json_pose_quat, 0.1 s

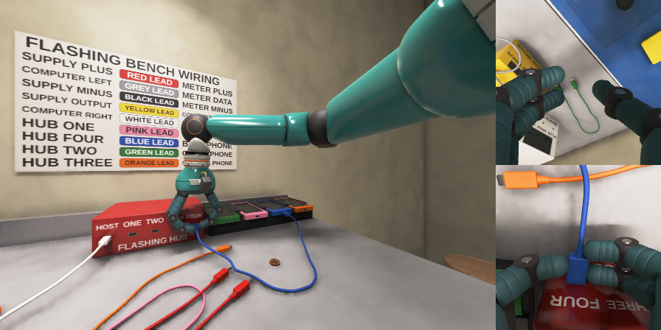R 521 -249 35, 2 2 -100, 18 98 2, 12, tips 0 -16 129, 12 12 129, -12 14 131. L 336 435 235, 19 9 -98, -44 90 0, 24, tips 0 21 146, 12 -20 147, -12 -20 147. Base. Head -45 0. Camera 163 -64 188, 71 -71 0, -71 -71 0
{"right": {"position": [0.521, -0.249, 0.035], "rotation": [0.008, 0.092, 0.996, 0.008], "gripper": 0.012, "thumb": [0.000, -0.016, 0.129], "index": [0.012, 0.012, 0.129], "middle": [-0.012, 0.014, 0.131]}, "left": {"position": [0.336, 0.435, 0.235], "rotation": [0.103, -0.227, 0.968, 0.024], "gripper": 0.024, "thumb": [0.000, 0.021, 0.146], "index": [0.012, -0.020, 0.147], "middle": [-0.012, -0.020, 0.147]}, "base": [0.000, 0.000, 0.000], "head": [-0.786, 0.000]}

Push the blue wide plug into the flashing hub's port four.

{"right": {"position": [0.519, -0.249, 0.036], "rotation": [0.009, 0.091, 0.996, 0.008], "gripper": 0.023, "thumb": [0.000, -0.021, 0.129], "index": [0.012, 0.020, 0.130], "middle": [-0.012, 0.019, 0.131]}, "left": {"position": [0.336, 0.436, 0.235], "index": [0.012, -0.019, 0.147]}}
